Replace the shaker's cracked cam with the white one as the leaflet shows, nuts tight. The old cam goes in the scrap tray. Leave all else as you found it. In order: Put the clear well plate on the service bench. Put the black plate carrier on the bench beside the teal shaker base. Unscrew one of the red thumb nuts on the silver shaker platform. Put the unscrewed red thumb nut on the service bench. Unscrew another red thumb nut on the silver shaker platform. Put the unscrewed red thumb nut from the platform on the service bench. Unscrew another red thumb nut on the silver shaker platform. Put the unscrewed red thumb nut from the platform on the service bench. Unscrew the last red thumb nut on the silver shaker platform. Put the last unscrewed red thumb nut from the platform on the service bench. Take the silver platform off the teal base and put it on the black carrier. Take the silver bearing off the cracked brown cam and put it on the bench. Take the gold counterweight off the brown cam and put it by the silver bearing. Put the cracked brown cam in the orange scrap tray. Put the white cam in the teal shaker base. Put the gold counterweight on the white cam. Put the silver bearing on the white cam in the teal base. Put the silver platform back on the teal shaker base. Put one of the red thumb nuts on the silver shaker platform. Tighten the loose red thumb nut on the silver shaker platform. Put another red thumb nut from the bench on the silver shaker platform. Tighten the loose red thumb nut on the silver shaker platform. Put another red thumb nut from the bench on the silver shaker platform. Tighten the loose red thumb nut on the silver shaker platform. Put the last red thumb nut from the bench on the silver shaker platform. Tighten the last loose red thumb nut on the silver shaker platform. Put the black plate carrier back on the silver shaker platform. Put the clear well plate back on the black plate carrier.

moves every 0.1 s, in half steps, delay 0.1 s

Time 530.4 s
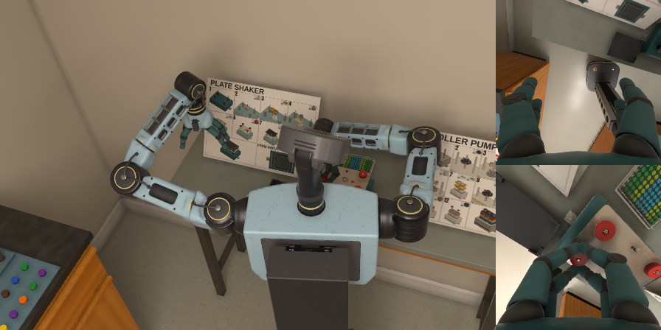C548 R516878567500600499598500518000t519498629i519506631m481504630r481496630e584816534 L426819564499600500599501489111t519566631i519434631m481434631r481566631e382799512

R501498497500648500500
R501498497502648499500
R503498496500648500500
R503498496500648500500
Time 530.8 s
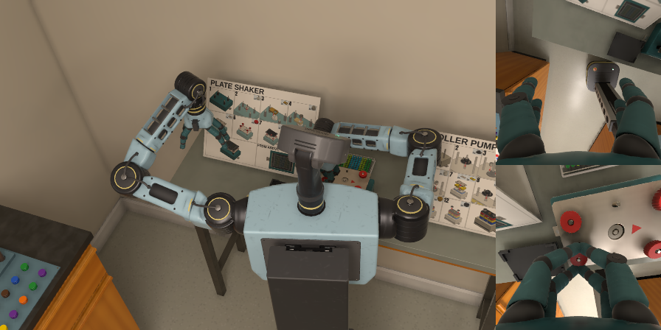C548 R516878567500600499577500437000t519498629i519506631m481504630r481496630e584817534 L426819564499600500599501489111t519566631i519434631m481434631r481566631e382799512

R501498497500648500500t499530475
R501498497500648500500
R501498497500646500500m500457450r500544449
R500498496500646500500i500453446m500456449r500544449
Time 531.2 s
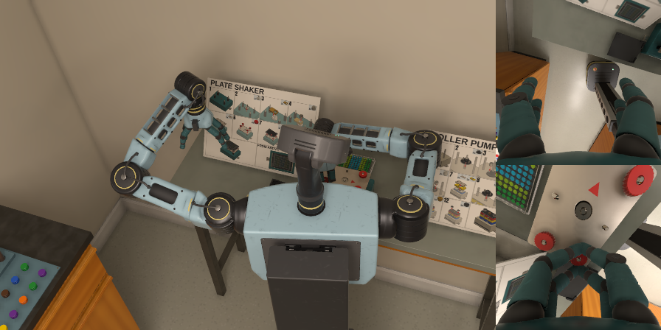C548 R515878567500600500502500400000t519501627i519506631m481503630r481497630e584819534 L426819564499600500599501489111t519566631i519434631m481434631r481566631e382799512

R502500499500648500500
R503500501500648500500e499508498
R504502500500648500500
R504502498500648500500i500452445
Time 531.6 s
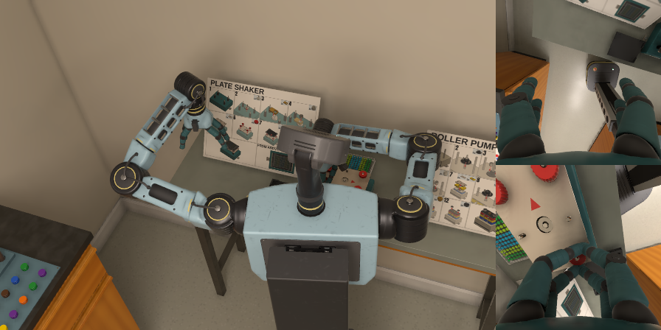C548 R514877567500600500425500434000t519501627i519507632m481504630r481497630e584821534 L426819564499600500599501489111t519566631i519434631m481434631r481566631e382799512

R503502496500640500500
R503500496500600500500m500454447r500542451
R503500496501554502500m500453445r500540453
Ri500451444r500539456
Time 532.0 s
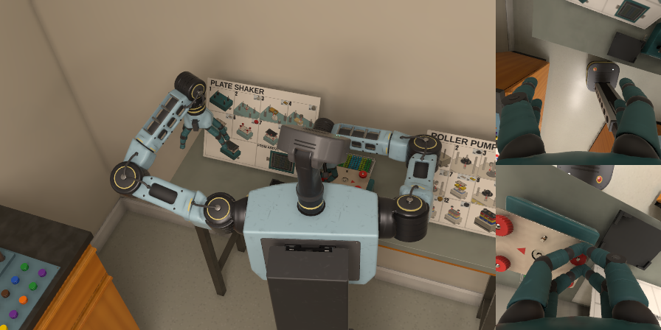C548 R515877568500600501401500511000t519501627i519508632m481507632r481502627e584823533 L426819564499600500599501489111t519566631i519434631m481434631r481566631e382799512

hold
hold
hold
Rt500526479i500453451m500453451r500536462
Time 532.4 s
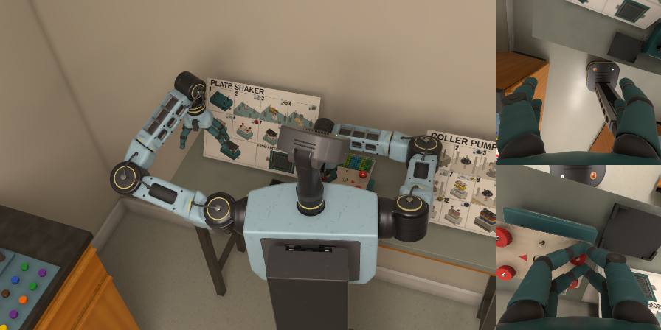C548 R515877568499600501401499516000t519501627i519508632m481508632r481502627e584823533 L426819564499600500599501489111t519566631i519434631m481434631r481566631e382799512

Rt500510493i500470477m500470477r500519485
Rt500488503i500500496m500499496r500490502
Rt499479504i500512499m500511499r500478505
Rr500479505
Rr500483504
Rm500505500
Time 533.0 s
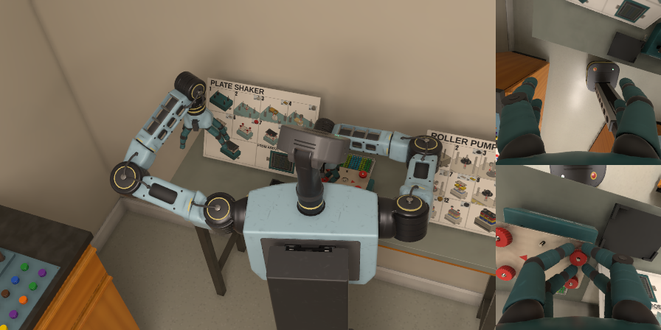C548 R515878568499600501401499515015t518484630i519515631m481515631r481487630e584823533 L426819564499600500599501489111t519566631i519434631m481434631r481566631e382799512

Rr500497501
Rr500499500
hold
hold
R502486499t500488500i500512500m500512500r500488500
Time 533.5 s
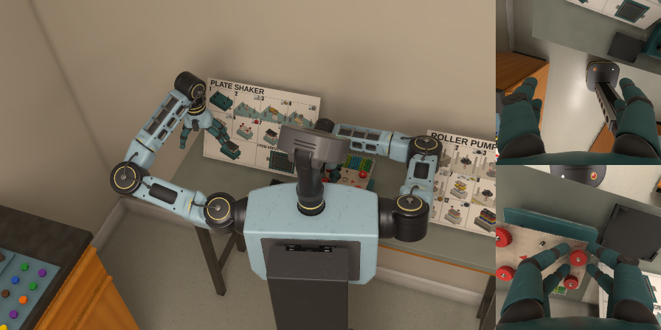C548 R515878568499600501401499515024t518480631i519520631m481520631r481480631e584823533 L426819564499600500599501489111t519566631i519434631m481434631r481566631e382799512

R499470498500496500500t500476500i500524500m500524500r500476500
R487456500500484500500t500466500i500534500m500534500r500466500
R471454499500464500500t500467500i500537499m500537499r500463499
R442474499500432500500t500477500m500527499r500474499
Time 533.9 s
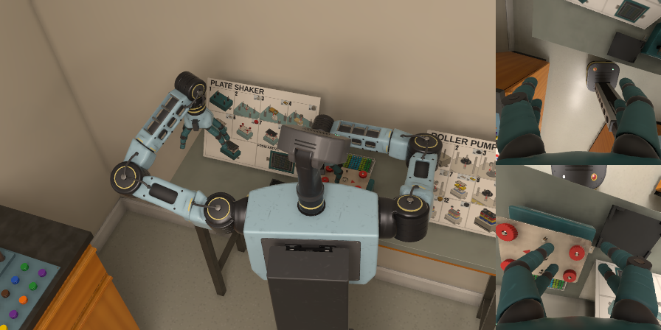C548 R513872568499600501400499507088t518446632i519551632m481551632r481449632e583820534 L426819564499600500599501489111t519566631i519434631m481434631r481566631e382799512

R418498500500404500500t501488499
R399524502500382500500i500506499
R392536505500374500500
R393546504500376500500t500499500
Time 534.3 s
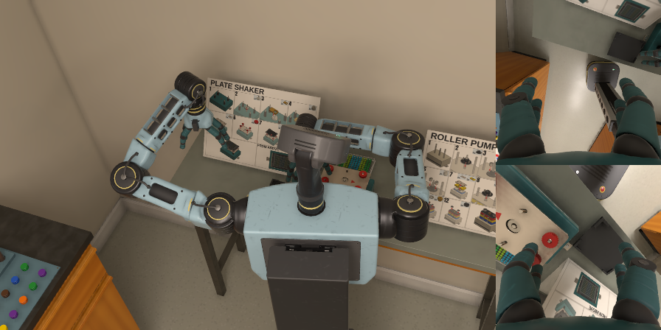C548 R500873569500600499410499456112t519435631i519565631m481566631r481434631e573819537 L426819564499600500599501489111t519566631i519434631m481434631r481566631e382799512

R402552505503388501500
R428564501504414503500
R453570500504444503500
R478560500503470501500
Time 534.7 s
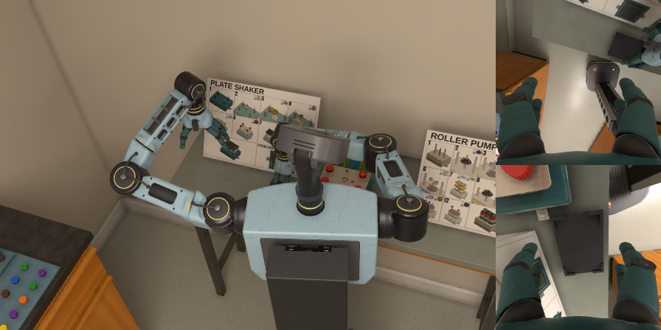C548 R484882569500600499452499412112t519434631i519566631m481567631r481434631e555822537 L425819564499600500599501489111t519566631i519434631m481434631r481566631e382799512

R492544497
R499524498
hold
hold
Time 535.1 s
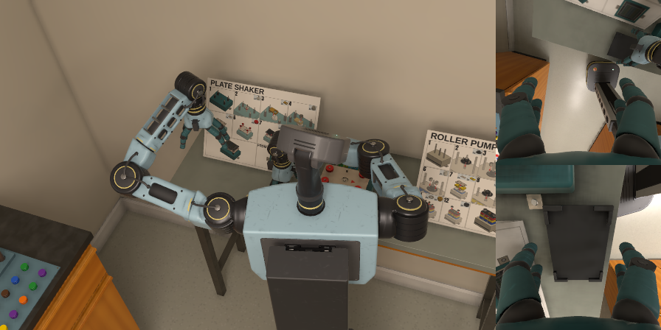C548 R482890569500600499460500408112t519434631i519566631m481566631r481434631e550825536 L426819564499600500599501489111t519566631i519434631m481434631r481566631e382799512

hold
R503508496
R503518496
R503530496501502502500
R504536498
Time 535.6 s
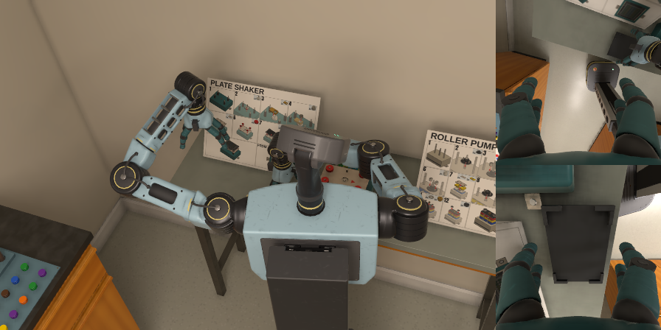C548 R482892569500600500460500408112t519434631i519566631m481566631r481434631e550826535 L426819564499600500599501489111t519566631i519434631m481434631r481566631e382799512

R503532496
R503522496500500500500
hold
hold
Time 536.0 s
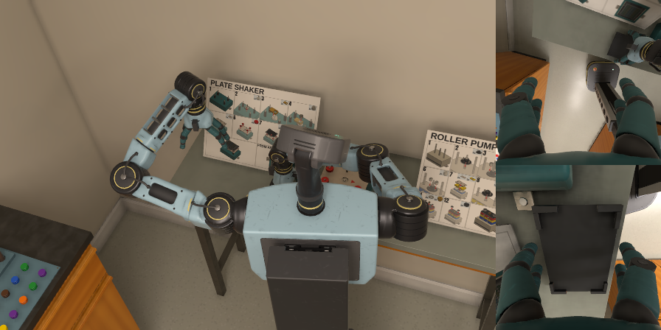C548 R482897569500600500459500409112t519434631i519566631m481566631r481434631e550828535 L426819564499600500599501489111t519566631i519434631m481434631r481566631e382799512

R501500497
hold
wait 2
Rt500512500i500488500m500488500r500513500
hold
